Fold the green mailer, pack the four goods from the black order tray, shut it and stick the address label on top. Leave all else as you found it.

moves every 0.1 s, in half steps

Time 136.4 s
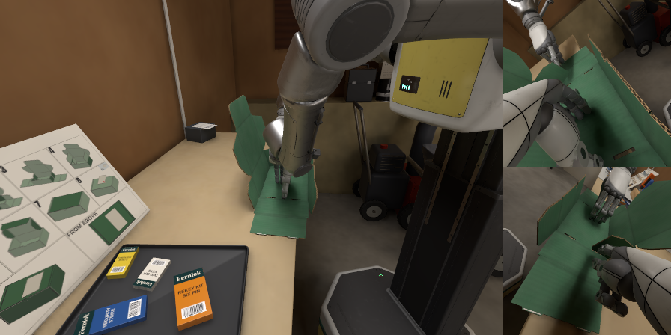C525 R531598494503600506463507407000t531605601i527653607m506537582r489534577e596504559 L522598419499600501488501401067t512491634i525408635m507408635r489407632e526489331

R510498476500508500500i502496505 Lt501495500
R510496476500508500500i503495506
R507496477500508500500i504493506 Lm499496502
R505498477500506500500i503496503
R503500476500506500500i501502498 Li499500501
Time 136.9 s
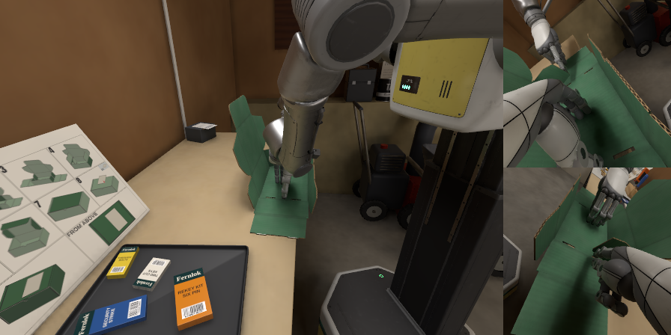C525 R533597489503600507457507410000t531605601i530645615m506537582r489534577e593502559 L521598419499600501488501401067t512491634i525407635m507407635r489407632e526489331

R502500474500508500500i499508492 Lt501495501
R498498473i496509491
R495500474500502500500i494508491 L500518498
R491500477i495507491
R488500481i498504495 L500516498i500499500m500496501
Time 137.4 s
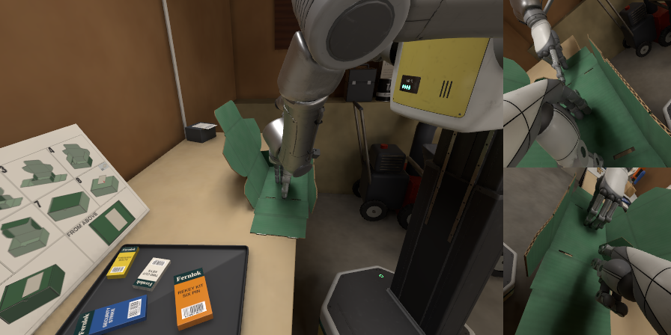C525 R532598482504600507453508412000t531605601i525655605m506537582r489534577e589506558 L522598419500600501488501401067t512491634i525408636m506408636r489407632e526488331

R485500482i503499502 Lt501496500
R487500485i507495507
R490498490i510492509 Li500499499
R493498494i508488511
R497498497i503494505 L500516498498500500500
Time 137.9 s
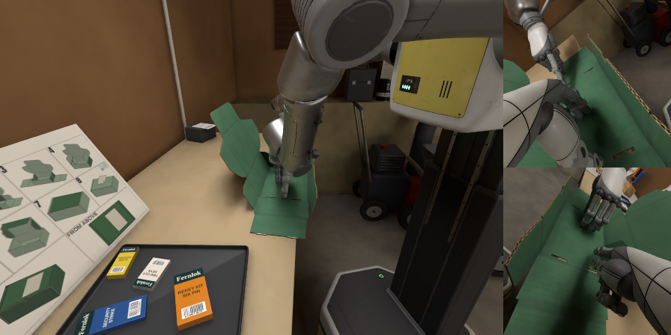C525 R529598478504600506453507412000t531605601i533649611m506537582r489534577e587510557 L521598419500600501488501401067t512490634i525407635m507407635r489407632e526488331

Ri496503497
Ri489506494
Ri489507493
Ri489507491
Ri492508490 Lm500496502
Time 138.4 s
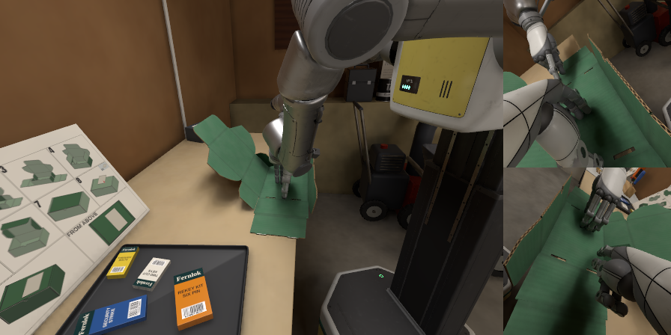C525 R529598478504600506453507412000t531605601i524651609m506537582r489534577e587510557 L521598419500600500488500401067t512491634i525407635m506407635r489407632e526488332

Ri497506493
Ri505500502 Lt501497500
Ri511495507 Lm500495502
Ri511493509 Li500501500
R500500498i510491508
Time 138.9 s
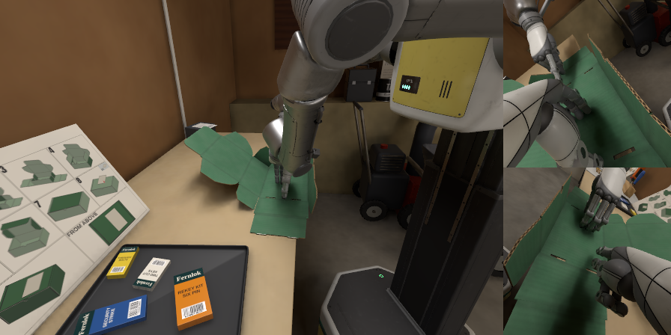C525 R529598478504600506453507412000t531605601i531650610m506537582r489534577e586510557 L521598419500600501488501401067t512491634i525407635m507407635r489407632e526488331

Ri500498502
Ri495502498
Ri494504497
hold
Ri499501499
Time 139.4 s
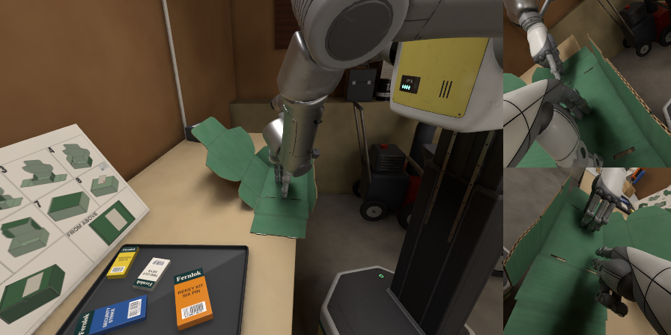C525 R529598478504600506453507412000t531605601i529650610m506537582r489534577e586510557 L521598419500600501488501401067t512491634i525408635m507407635r489407632e526488331

R506500501
R514500503
R521500507
R526498510
R529498517
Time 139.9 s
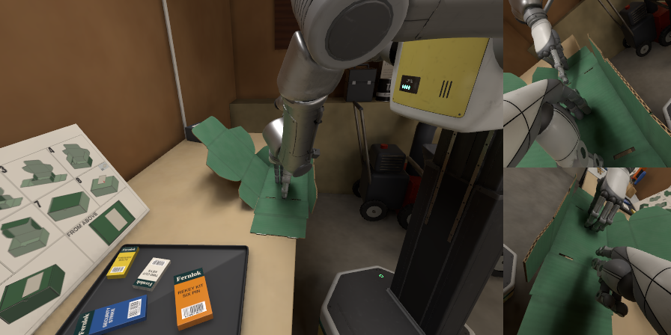C525 R533598480504600506453507412000t531605601i528650610m506537582r489534577e589506558 L521598419500600501488501401067t512491634i525408635m507407635r489407632e526488331

R523500526e513466505 Lm499495503
R517502533
R514500536 L501516496
R513498536 Lm500494502
R510498537500498500500
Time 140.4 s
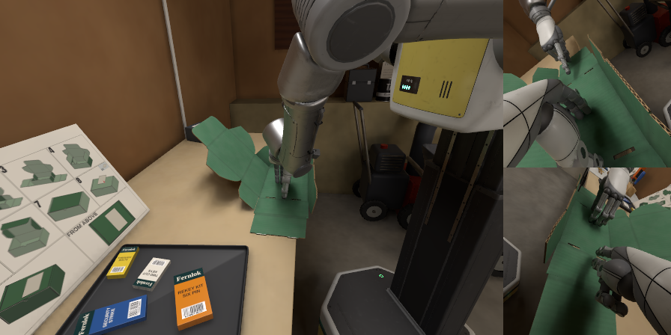C525 R537598490504600506453507412000t531605601i528650610m506537582r489534577e593497559 L521598419500600501488501401067t512491634i525408635m506407636r489407632e526489331

R508496539498492502500
R504494538496488501500
R500494537496486501500
R496492536495484503500
R496492534495484503500 Lt500498500
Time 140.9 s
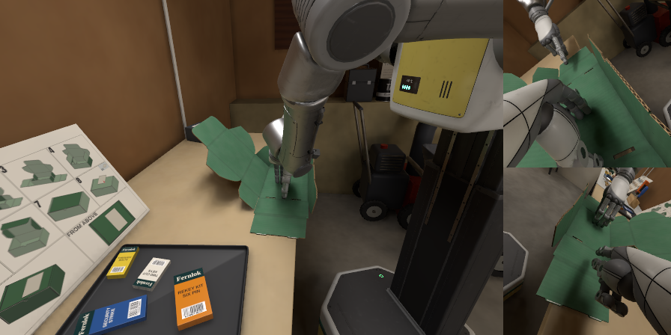C525 R537596500501600502464502407000t531605601i528650610m506537582r489534577e603498560 L521598419500600501488501401067t512490634i525408635m506407635r489407632e526489331

R499492533498486502500
R498494528498490502500
R498494520498492500500
R499496512
R501498504 Lm500494502
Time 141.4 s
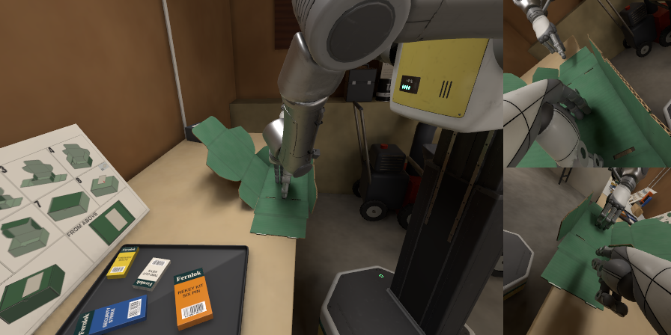C525 R537594506501600500472500404000t531605601i528650610m506537582r489534577e607501560 L521598419500600501488501401067t512491634i525408635m506407635r489407632e526489331

hold
hold
hold
R490500506498498502500
R479498512493496503500
R471498520491496504500
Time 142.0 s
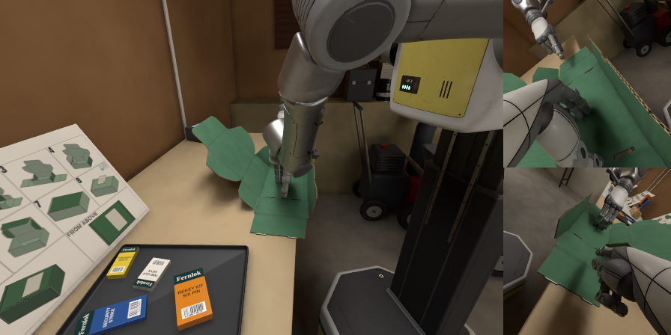C525 R534594508500600497473497404000t531605601i528650610m506537582r489534577e607503560 L521598419499600501488501401067t512490634i525408635m507407635r489407632e526489331

R466500525489496504500
R460500530489496504500 Lt500499501
R456500531489496504500
R454500524489496504500
R451500516491496502500 Lt500499500
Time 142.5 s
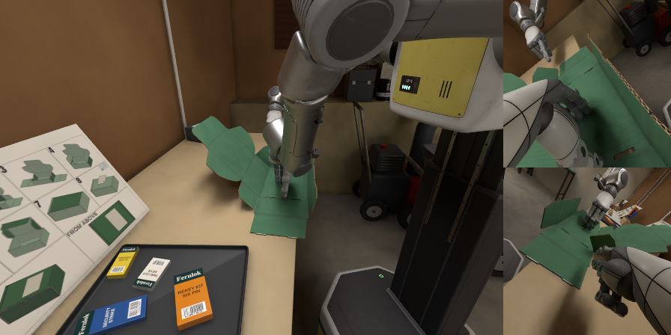C525 R522595515497599485478485404000t531605601i528650610m506537582r489534577e603515558 L521598419499600501488501401067t512491634i525408635m507408635r489407632e526488331

R448500511494496501500 Lm500493501
R449500509494496501500
R449502507493496503500
R450502505495498503500
R448502505495498503500 Lm499494502
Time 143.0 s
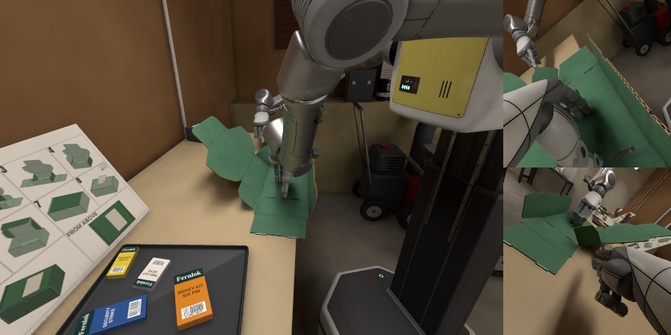C525 R507595517496598478481478404000t531605601i528650610m506537582r489534577e591524555 L521598419499600500488500401067t512490634i525408635m507407635r489407632e526488331

R447500507493496503500
R447500507494496501500
R450498505496498501500 Lt500500499
R452498493493496503500 Lt500501500
R455496482493494503500
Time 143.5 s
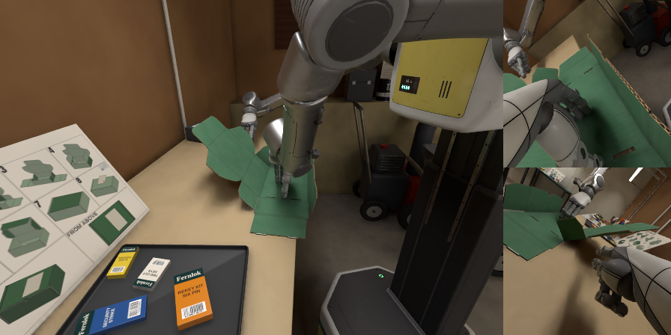C525 R493595516496596471486470406000t531605601i528650610m506537582r489534577e577531549 L521598419500600501488501401067t512491634i525408635m506407635r489407632e526488331

R452498475493494503500
R453498473494494501500
R463496465496494501500
R475494457498496502500e472518479 Lm500493502
R486492452500496500500
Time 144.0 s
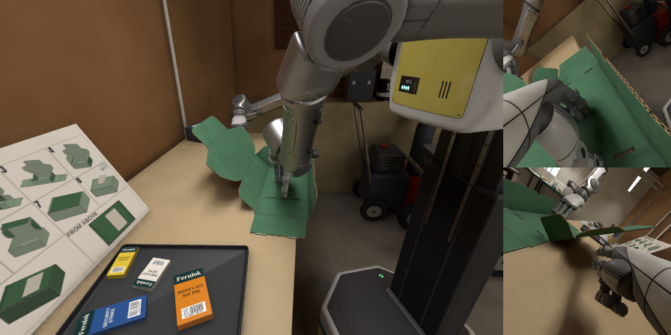C525 R483595507497594466491466406000t531605601i528650610m506537582r489534577e565536542 L521598419500600501488501401067t512491634i525408635m506407635r489407632e526488331

R493490449500496500500
R505478460
R520464474
R532460485
R539462490
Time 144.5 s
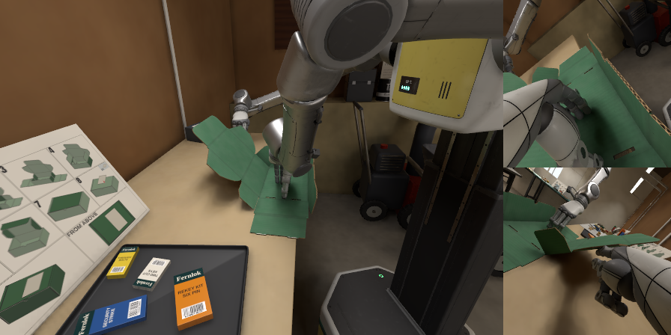C525 R487587499497594467492467406000t531605601i528650610m506537582r489534577e568534544 L521598419500600501488501401067t512491634i525408635m506407635r489407632e526488331

R543466491
R545470490
R548472488498498500500
R550476489
R550482489
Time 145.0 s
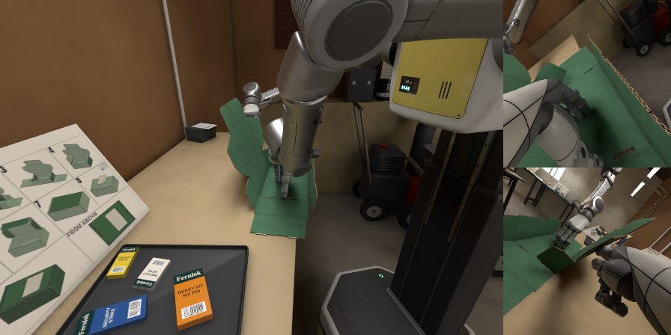C525 R500580496497594467493466406000t531605601i528650610m506537582r489534577e580527551 L521598419500600501488501401067t512491634i525408635m506407635r489407632e526488331

R548486488
R545488490
R543490491i500500499 Lm500493503
R534494493i501501498
R524498493
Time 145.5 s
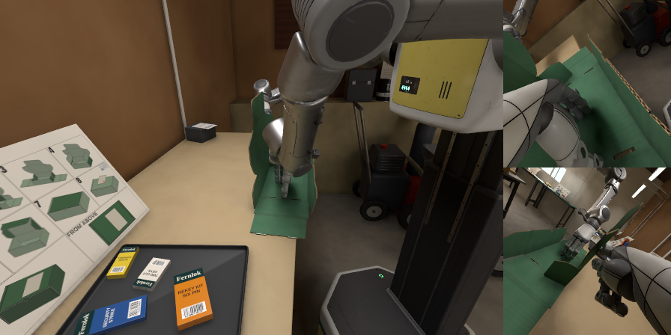C525 R511577494497594466493466406000t531605601i528650609m506537582r489534577e590521555 L521598419499600501488501401067t512491634i525408635m506407636r489407632e526489331

R511498496i502502498
R504498499
Ri500498503
Ri499495505
Ri499497503 Lm500492502
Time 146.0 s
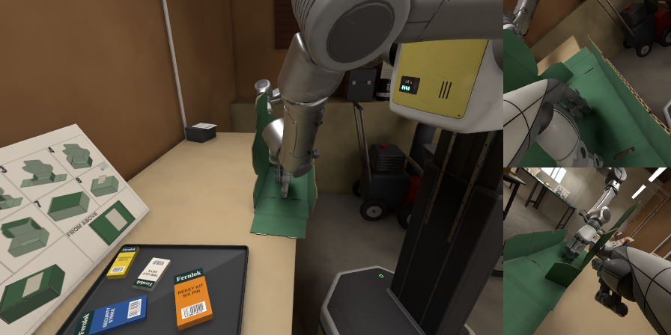C525 R512577494498594466493466406000t531605601i528648612m506537582r489534577e591521556 L521598419500600501488501401067t512491634i525408635m506408636r489407632e526489331

Ri500501499
hold
Ri500503497
Ri500503497
R492500500 Lm500492501
R481502502i501502498
R472502504i501499501
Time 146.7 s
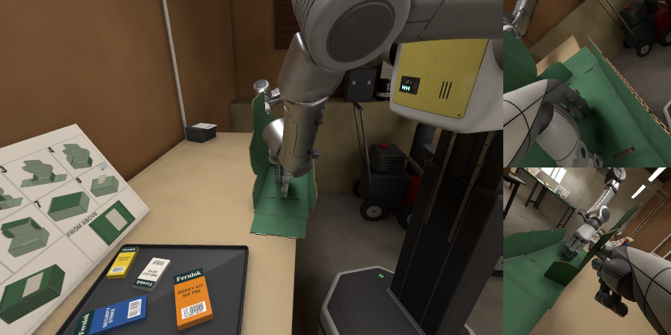C525 R510578495498594466493466406000t531605601i528652608m506537582r489534577e589522555 L521598419499600501488501401067t512491634i525408635m507407635r489407632e526489331

R466502507i500498502
R463506510
R462508516 Lt500501500
R470510524504502501500e476516488
R477510532506506501500
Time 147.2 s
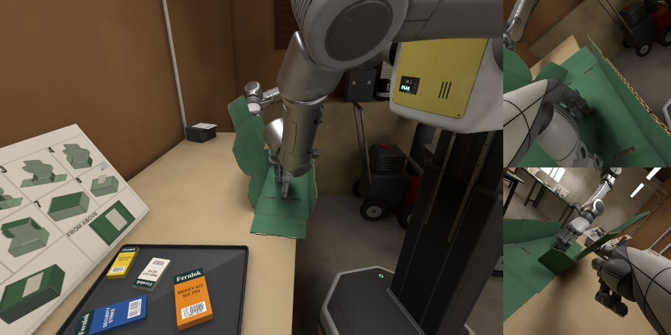C525 R500580499498594466493466406000t531605601i528651610m506537582r489534577e581526552 L521598419500600501488501401067t512491634i525408635m507407635r489407632e526488331

R486510536506506499500
R492510537508506500500
R501510539508506500500
R510508539508506500500
R510504537508506500500 Lt500502500m500493502
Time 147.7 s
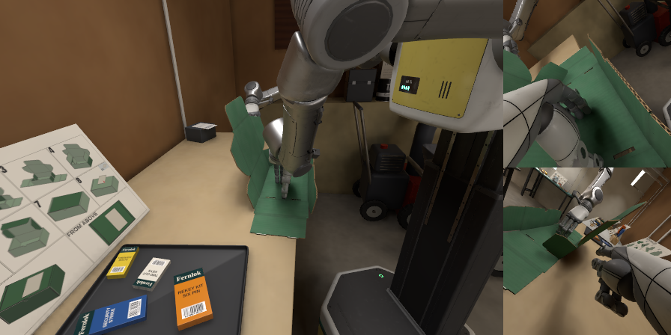C525 R498583510496596472487472405000t531605601i528651610m506537582r489534577e582524553 L521598419500600501488501401067t512491634i525408635m507407635r489407632e526488331

R509502533506504499500 Lt500502501
R507502524504502499500
R505502515504502499500
R503500507
hold
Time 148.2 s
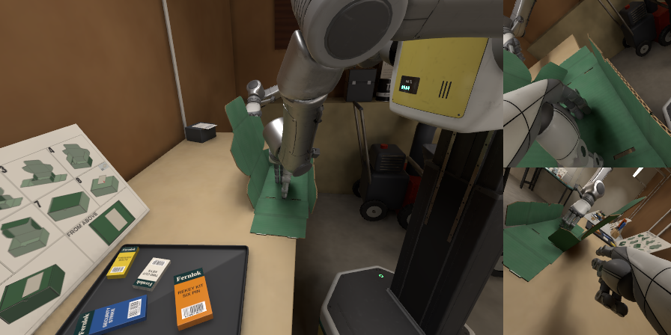C525 R500584516496597476484476404000t531605601i528651610m506537582r489534577e584521554 L521598419500600500488500401067t512491635i525408635m507407635r489407632e526488332

hold
R511504498
R519508496502500500500 Lt500502499
R528512494504500499500
R532516493506500499500 Lt500502499
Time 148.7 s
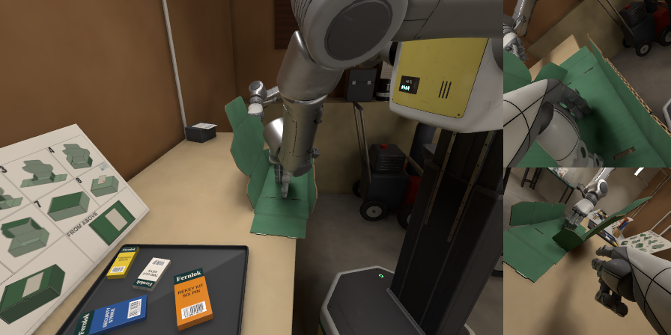C525 R502585516496597478484477404000t531605601i528651610m506537582r489534577e587520555 L521598419499600501488500401067t512491634i525408635m507407635r489407632e526488331

R534518493506500499500 Lm500492503
R538518494506500499500
R541520493504500499500
R539520492504500499500
R532520485504502499500
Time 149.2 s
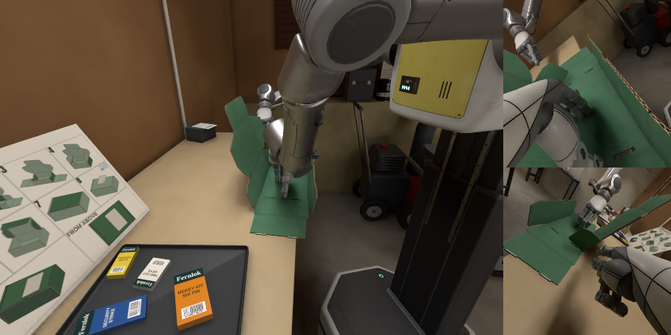C525 R513591514497599484484483403000t531605601i528651610m506537582r489534577e594518557 L521598419500600502488502401067t512491633i525408635m507407635r489407632e526489330

R528518476 Lt500502501
R527520471500502498500
R525520471500502500500
R527520469500502500500
R526520465500504500500 L501518496m500491501
